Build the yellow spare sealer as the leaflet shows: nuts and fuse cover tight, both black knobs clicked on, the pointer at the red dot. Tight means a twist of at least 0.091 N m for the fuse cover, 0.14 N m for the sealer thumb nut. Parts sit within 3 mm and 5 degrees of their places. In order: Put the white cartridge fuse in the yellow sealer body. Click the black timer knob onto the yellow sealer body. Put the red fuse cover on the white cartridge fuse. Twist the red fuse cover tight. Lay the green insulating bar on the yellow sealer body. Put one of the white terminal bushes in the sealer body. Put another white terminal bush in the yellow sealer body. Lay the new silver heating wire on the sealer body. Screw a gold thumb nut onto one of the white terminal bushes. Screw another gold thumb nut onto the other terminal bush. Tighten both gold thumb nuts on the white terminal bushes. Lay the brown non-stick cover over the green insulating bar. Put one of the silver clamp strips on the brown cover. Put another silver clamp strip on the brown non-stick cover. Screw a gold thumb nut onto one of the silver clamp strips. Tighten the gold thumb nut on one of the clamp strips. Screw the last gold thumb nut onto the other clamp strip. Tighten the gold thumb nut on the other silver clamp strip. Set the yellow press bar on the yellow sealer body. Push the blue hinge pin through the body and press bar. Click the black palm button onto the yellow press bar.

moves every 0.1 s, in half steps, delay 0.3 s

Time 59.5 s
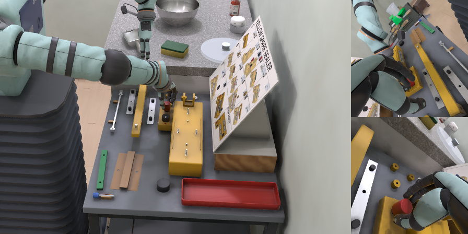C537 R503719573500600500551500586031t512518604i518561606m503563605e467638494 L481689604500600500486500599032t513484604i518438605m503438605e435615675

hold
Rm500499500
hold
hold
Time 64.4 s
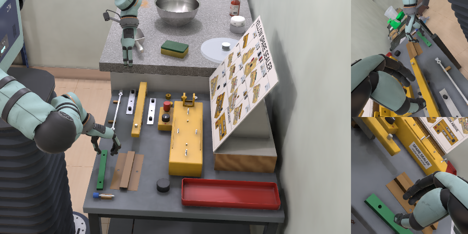C537 R456724511500600500600500507027t512519604i518559606m503559605e442649442 L468689589500600500486500599032t513484604i518438605m503438605e421615660

hold
R498498499
hold
R498500499
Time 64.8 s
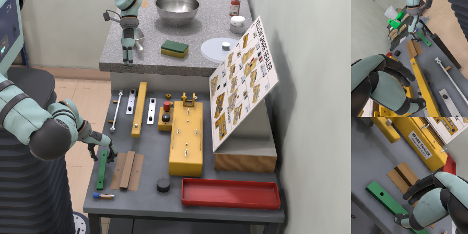C537 R455728508499600500600501504027t512519604i518559606m503559605e439652440 L468689589500600500486500599032t513484604i518438605m503438605e421615660

R498508499500502500500
R498516499
R496518498
R497516496499500497500e501508507
hold
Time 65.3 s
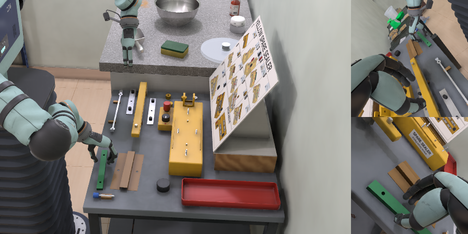C537 R455729509499600500600501503027t512519604i518559606m503559605e439653440 L468689589500600500486500599032t513484604i518438605m503438605e421615660

hold
Ri500501500
hold
Rt500503500i500497500m500497500 L500498500t500498500i500501500m500503500
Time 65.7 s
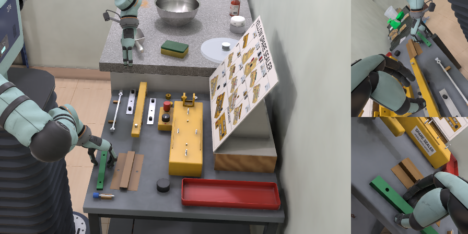C537 R454732508500600500600500503027t512519604i518558605m503559605e439655441 L468689589500600500486500599032t513484604i518438605m503438605e421615660

Rt500505500i500495500m500495500 L508504502500492500500i499500500m500501500
L522512504500484500500t501492499i499504500m500502499
Rt500504500i500494500m500495500 L540520508500474500500t500498500i500503500m500501500
Rt500504500i500494500m500495500 L555530510501464498500t500496500m500502500
Ri500494500m500495500 L568540515501454498500t499501501m500501501
R498500499t500502499i500497499m500499499 L576544516501448498500t500497500i500502500m500501500
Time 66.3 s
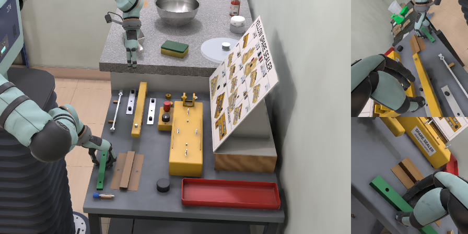C537 R454732508500600500600500503019t512523604i518554605m503555605e439655441 L472691590499600500478500598026t513479604i517440605m503440605e422616659

Rt501509498i499494498m500498499 L583548517501444498500t500502500i500500501
Rt502515495i499491496m500497498 L585548516501444498500e553508459
Rt502517495i499490496m500496498 L585548516501444498500t500502500i500499500e553510454
R498496499t502517495i500489496m500494498 L585546518502444496500e545530457
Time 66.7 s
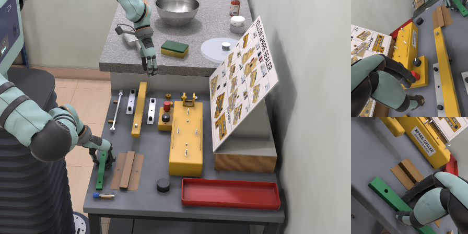C537 R455732508500600500600500503015t512524605i518551606m503552605e439655441 L488701593499600500446500584023t513478604i518442605m503442605e428620656

R498482499 L586546519504444497500
R498462499 L587546517502444496500
R500438500 L582546519502446496500
R507420503e517454492 L576542518502450496500
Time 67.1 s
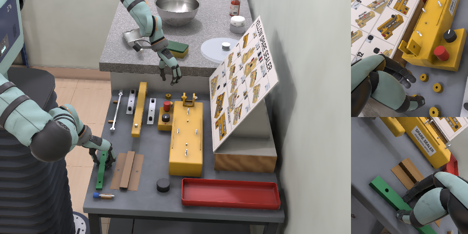C537 R454732508500600500600500503013t513526604i518551605m503552605e438655441 L506712597499600499416499554025t513480604i518442605m503442605e439624647

R534414516500502500500e530442507 L562534514502456496500
R563424530e534442522 L548526511502466496500
R590452543499504502500e532458540 L530522507501480498500
R608478548e531476552 L512518503503490499500
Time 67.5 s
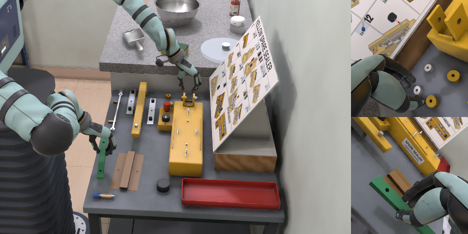C537 R456718509500600500600500503013t513526604i518551605m503552605e440648439 L524722600499600499402499519025t513480604i518441605m503442605e446637636

R611492550500504500500e527490559 L502510501
R613496551501504498500e524498567
R615494552501504498500e521502574
R611498550501504498500e517506581
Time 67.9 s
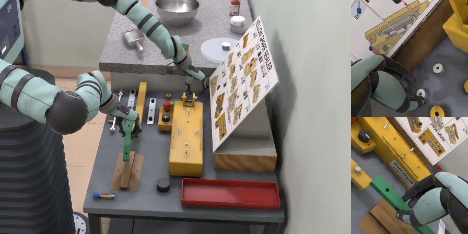C537 R477710518499600499600501500013t513526604i519551605m503552605e447639447 L529727602499600500400499506025t513480604i518441605m503442605e449643628

R608496548502504496500
R600496545502504496500
R582498537
R563504525502502496500
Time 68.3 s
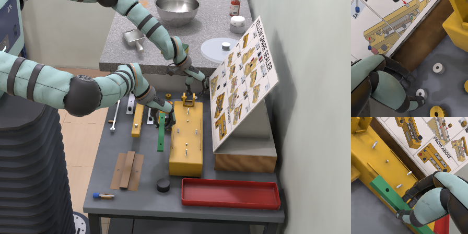C537 R502710530498600499600502497013t513526604i519551605m503552605e452639463 L530728602500600500400500505025t513480604i518441605m503442605e449644627

R536512513
R512518503
R501512498
hold
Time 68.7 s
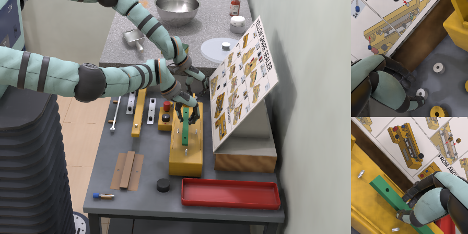C537 R519710538498600500600502495013t513526604i519551605m503552605e453642481 L530728602500600500400500505025t513480604i518441605m503442605e449644627

L496496498
hold
hold
hold
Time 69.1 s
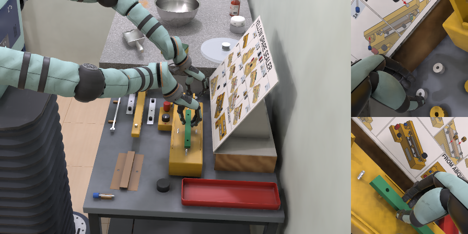C537 R520713538499600500600501495013t513526604i519551605m503552605e452644484 L530728602500600500400500505025t513480604i518441605m503442605e449644627

L495496497
R495498496
L495496496
hold
hold
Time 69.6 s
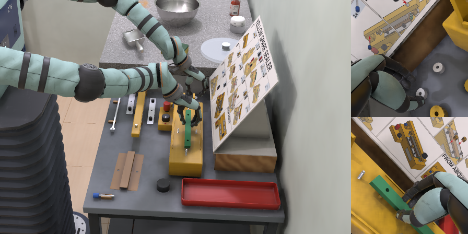C537 R520713538500600500600500495013t513526604i519551605m503552605e452644484 L530728602500600500400500505025t513480604i518441605m503442605e449644627

hold
R496494498497502501500
R496494498493502501500
R496496498491502500500
R497496496491502500500
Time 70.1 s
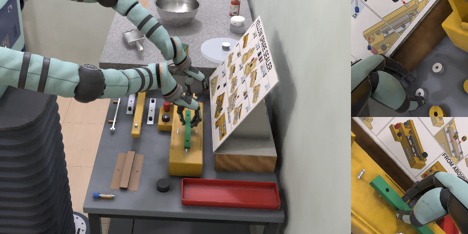C537 R520713538499600500600501494013t513526604i519551605m503552605e452644484 L530728602500600500400500505025t513480604i518441605m503442605e449644627

R495496497
R495496497496500500500
R497496496
hold
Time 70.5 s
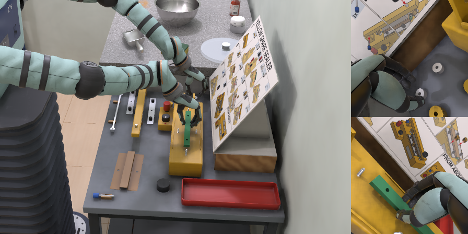C537 R520713538499600494600501493013t513526604i519551605m503552605e451644487 L529728602500600500400500505025t513480604i518441605m503442605e449644627

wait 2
L496500500
R496498498 L496504500
R496500498t501516494m501493497 L494506499
L494506499
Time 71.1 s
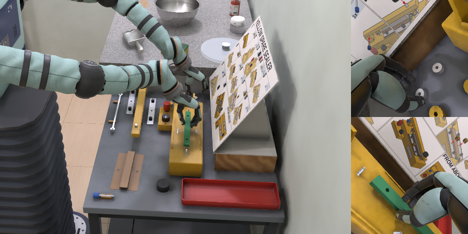C537 R520713537499600492600501493013t513526604i519551605m503552605e451644488 L530728602500600500400500505025t513480604i518441605m503442605e449644627

R498500499 L496506500
R498502499 L496506500
R497502496 L496508498
R497504496
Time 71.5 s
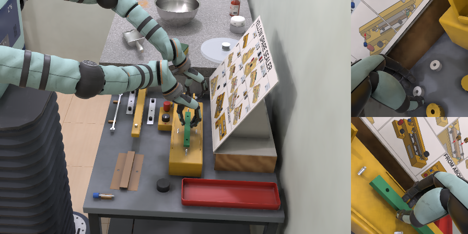C537 R520713538499600492600501493013t512526604i519551605m503552605e451644488 L529730602500600500400500505025t513480604i518441605m503442605e448645627

R496506498 L497500496
R496506498
R497506496
R495504497
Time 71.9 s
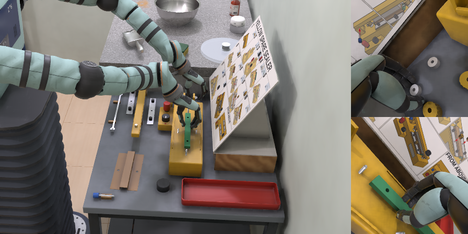C537 R520715537499600492600501493013t512526604i519551605m504552605e451645489 L529732602500600500400500505025t513480604i518441605m503442605e448647626

hold
hold
R496498498t501511497i499492498m500495498 Lt500497500i500503500m500503500
Rt500503499i500498499m500499499 Lt500495500i500504500m500505500
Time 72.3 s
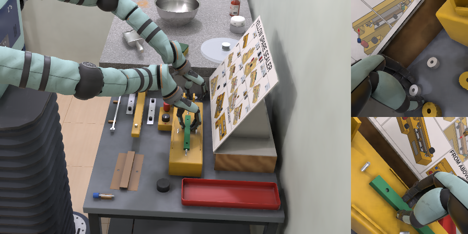C537 R520717538499600492600501493013t512526604i519551605m504551605e450646490 L529732602500600500400500505025t513480604i518442605m503442605e448647625

Rt500499500i500501500m500501500 Li500504500
Rt500499500i500502500m500502500 Lt500496500i500504500m500505500
Rt500499500i500502500m500502500 Lt500496500i500504500m500505500
Rt500498500i500503500m500503500 Lt500496500i500505500m500505500
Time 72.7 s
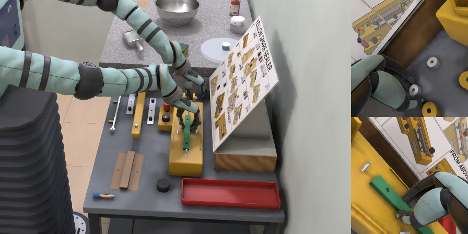C537 R520717538499600492600501493015t512525604i519551605m504552605e450646490 L529732602500600500400500505019t513477604i518444605m503445605e448647625

Rt500496500i500505500m500504500 L496496498t499500500i500505500m500503500
Rt500497500i500505500 Lt500498500i500501500m500501500
Rt500499500i500505501 Lt500494498i500502499m500501499
Ri501504501 Lt501488497i500504498m500502499
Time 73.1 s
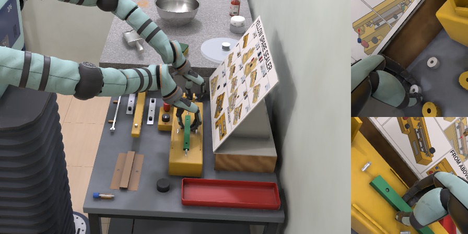C537 R520717538499600492600501493019t512523604i518553605m504555605e450646490 L529732602500600500400500505013t513474605i518448606m503450606e448647625

L496496498t501488496i499506498m500503498
Ri501503500 Lt501489497i499507498m500505498
R497494496 L496492498t501492497i499506498
R496482494 L496480498t500494498i500506498m501504499
